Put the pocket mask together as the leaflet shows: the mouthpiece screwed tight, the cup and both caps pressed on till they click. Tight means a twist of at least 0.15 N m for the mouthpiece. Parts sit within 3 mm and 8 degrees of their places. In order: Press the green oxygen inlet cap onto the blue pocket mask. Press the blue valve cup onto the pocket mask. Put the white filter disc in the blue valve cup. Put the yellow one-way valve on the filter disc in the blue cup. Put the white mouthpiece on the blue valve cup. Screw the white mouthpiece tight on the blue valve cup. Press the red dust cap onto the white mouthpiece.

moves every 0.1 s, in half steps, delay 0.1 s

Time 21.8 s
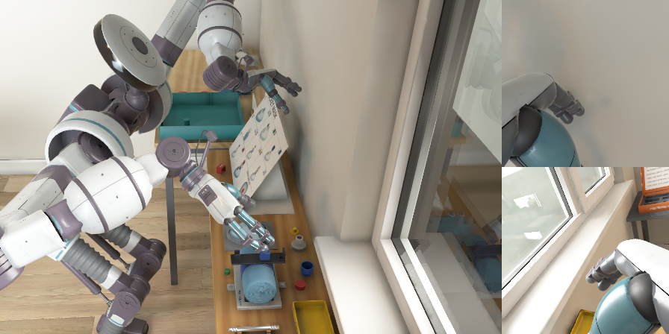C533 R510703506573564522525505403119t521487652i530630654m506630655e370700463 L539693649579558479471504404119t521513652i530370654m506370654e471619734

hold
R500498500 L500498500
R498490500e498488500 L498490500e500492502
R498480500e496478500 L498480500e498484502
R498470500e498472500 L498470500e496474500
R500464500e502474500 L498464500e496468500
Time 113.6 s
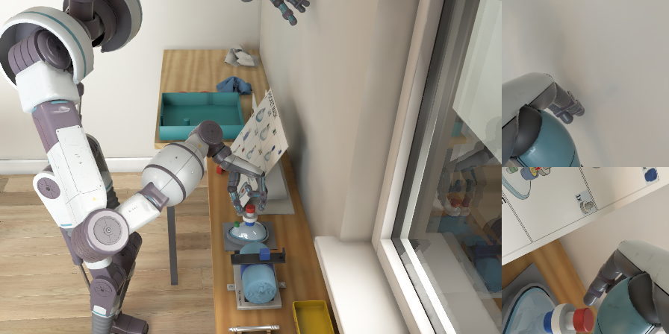C533 R509753585513585448598497520027t521525653i522591655m509555588e414723512 L539623649579557479471505404119t521513652i530370654m506370654e462556735

R494480500i500499500m500500503
R486460501e509488491
R468440500e507484487
R448432500e499486486
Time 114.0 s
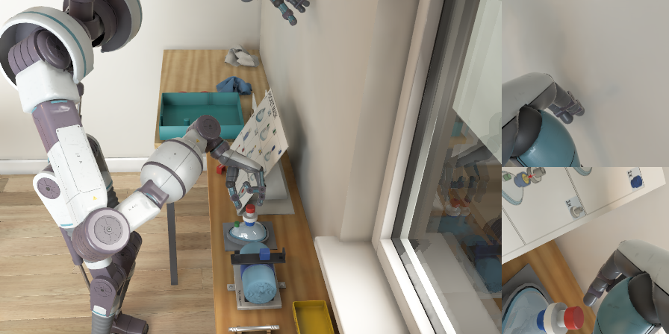C533 R507747585514585448598496520026t521526653i522590655m509555592e415722511 L539623649579557479471505404119t521513652i530370654m506370654e462556735

R430428499e495490486
R418432498e491492487
R412446499e487496487
R416458500
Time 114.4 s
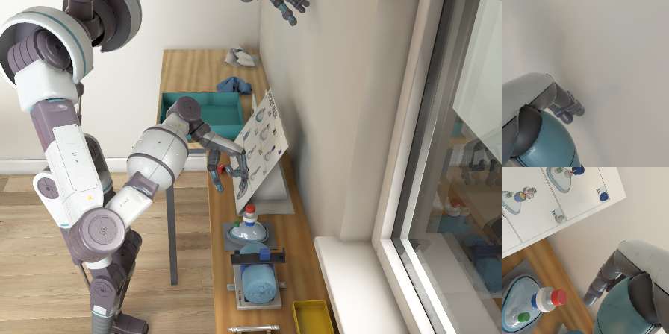C533 R491732585514585449598496520026t521526653i522590655m509555592e414720508 L538623649579557479471505404119t521513652i530370654m506370654e462556735

R440478500
R474494500
hold
hold
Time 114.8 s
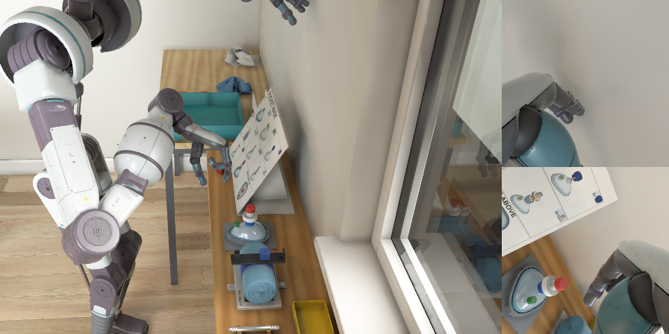C533 R481728585514585449598496520026t521526653i522590655m509555592e411720506 L538623649579557479471505404119t521513652i530370654m506370654e462556735

R500500500
hold
hold
hold
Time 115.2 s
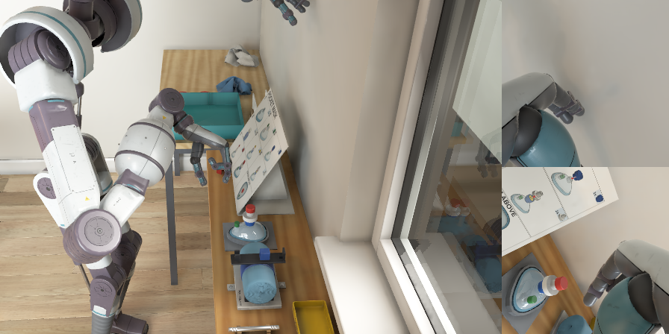C533 R481728585513585448598497520026t521526653i522590655m509555592e411720506 L539623649579557479471505404119t521513652i530370654m506370654e462556735

hold
hold
hold
hold
hold
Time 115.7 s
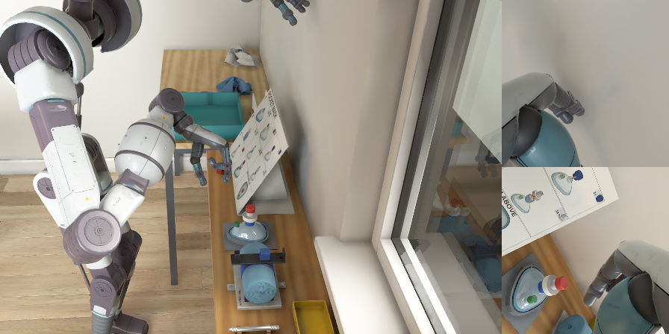C533 R481728585513585448598497520026t521526653i522590655m509555592e411720506 L539623649579557479471505404119t521513652i530370654m506370654e462556735

hold
hold
hold
hold
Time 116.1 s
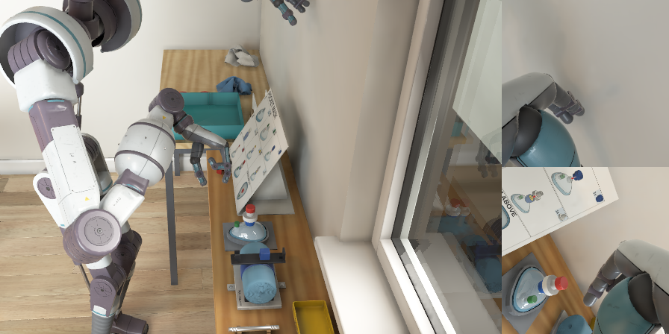C533 R481728585513585448598497520026t521526653i522590655m509555592e411720506 L538623649579557479471505404119t521513652i530370654m506370654e462556735

hold
hold
hold
hold
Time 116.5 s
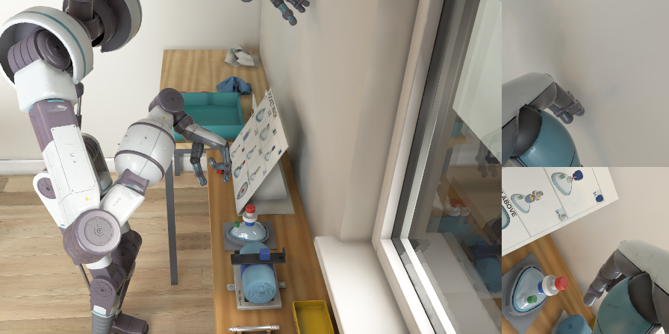C533 R481728585513585448598497520026t521526653i522590655m509555592e411720506 L539623649579557479471505404119t521513652i530370654m506370654e462556735

done
